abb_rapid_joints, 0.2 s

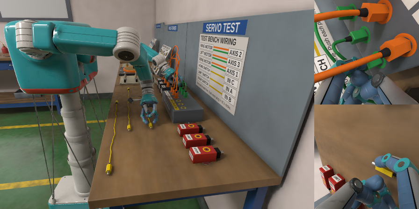R joints 89 20 -114 85 83 -92 33, 437 -208 861, 7 -69 -72, 65 58 -49, 0, tips 0 26 78, 25 0 124, 0 25 124, 16 0 92. L joints 70 45 -81 84 60 -26 74, 624 121 926, 58 -48 -66, -81 -25 -53, 0, tips 0 -25 78, 9 0 123, 0 -12 123, 15 0 92. Torso joints 487. Base. Camera 426 -950 1256, 5 92 -39, 100 -5 0
T_ROB_R: MoveAbsJ [89.2,20.3,-113.6,84.6,82.9,-92.1,33.2], vmax, fine, tool0;
T_ROB_R: g_MoveTo 0.0;
T_ROB_R: Set_thumb [0.0,26.0,77.8];
T_ROB_R: Set_index [24.9,0.0,123.6];
T_ROB_R: Set_middle [0.0,25.0,123.7];
T_ROB_R: Set_ring [15.6,0.0,91.5];
T_ROB_L: MoveAbsJ [69.6,45.5,-81.4,83.5,59.5,-26.1,74.1], vmax, fine, tool0;
T_ROB_L: g_MoveTo 0.0;
T_ROB_L: Set_thumb [0.0,-25.0,78.4];
T_ROB_L: Set_index [9.1,0.0,122.5];
T_ROB_L: Set_middle [0.0,-12.5,123.3];
T_ROB_L: Set_ring [14.7,0.0,92.4];
Set_torso [487.2];
Set_base [0.0,0.0,0.0];

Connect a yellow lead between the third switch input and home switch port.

T_ROB_R: MoveAbsJ [89.1,20.2,-113.6,84.2,83.0,-92.1,32.9], vmax, fine, tool0;
T_ROB_R: Set_thumb [0.0,23.0,84.2];
T_ROB_R: Set_index [24.8,0.0,123.6];
T_ROB_R: Set_middle [0.0,25.1,123.7];
T_ROB_R: Set_ring [20.3,0.0,81.4];
T_ROB_L: MoveAbsJ [69.3,44.6,-82.1,82.0,60.2,-25.9,73.3], vmax, fine, tool0;
T_ROB_L: Set_thumb [0.0,-23.4,84.6];
T_ROB_L: Set_index [-0.8,0.0,117.5];
T_ROB_L: Set_middle [0.0,-2.9,119.3];
T_ROB_L: Set_ring [17.7,0.0,83.2];
